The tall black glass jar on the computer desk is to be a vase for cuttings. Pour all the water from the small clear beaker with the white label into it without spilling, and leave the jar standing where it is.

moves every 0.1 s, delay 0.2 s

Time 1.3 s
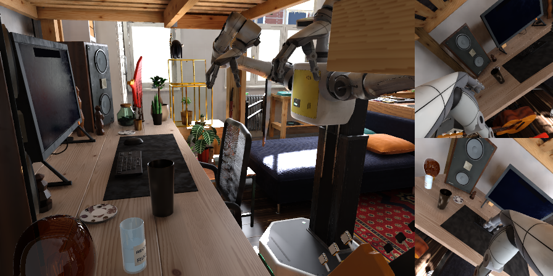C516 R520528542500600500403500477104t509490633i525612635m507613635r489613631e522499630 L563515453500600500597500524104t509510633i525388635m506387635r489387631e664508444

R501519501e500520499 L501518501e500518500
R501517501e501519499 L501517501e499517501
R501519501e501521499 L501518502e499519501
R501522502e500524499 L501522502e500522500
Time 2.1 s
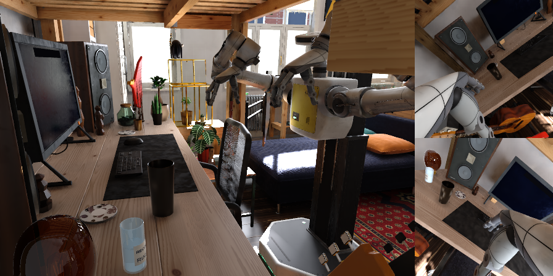C516 R520545542500600500403500477104t509490633i525612635m507613635r489613631e522516630 L563533453500600500597500524104t509510633i525388635m506387635r489387631e664525444

R501519502e500521499 L501519502e500519500
R501518502e500520499 L501518502e500519500
R501518502e500520499 L501518502e500518500
R501518501e500520499 L501518501e500518500
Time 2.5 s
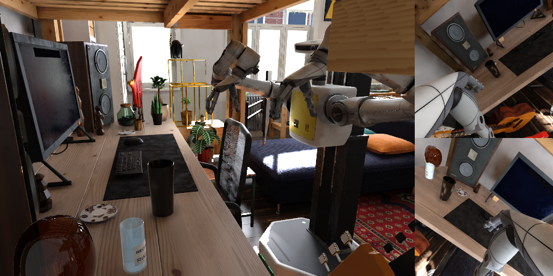C516 R520554542500600500403500477104t509490633i525612635m507613635r489613631e522525630 L563541453500600500597500524104t509510633i525388635m506387635r489387631e664534444

R501518501e500520499 L501518501e500518500
R501518501e500520499 L501517501e500517501
R501517501e501520499 L501517501e500517501
R501515501e501520498 L501515502e499517501
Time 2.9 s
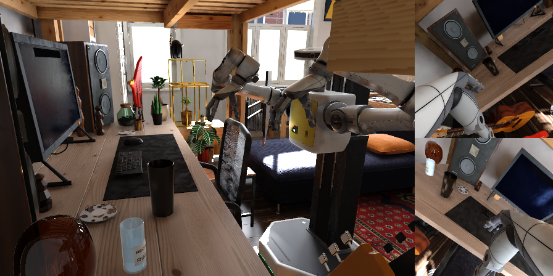C516 R520562542500600500403500477104t509490633i525612635m507613635r489613631e522533630 L563549453500600500597500524104t509510633i525388635m506387635r489387631e664542444

R500511501e501516499 L501511502e498513501
R501507502 L501506501
R501502502 L501502501
hold
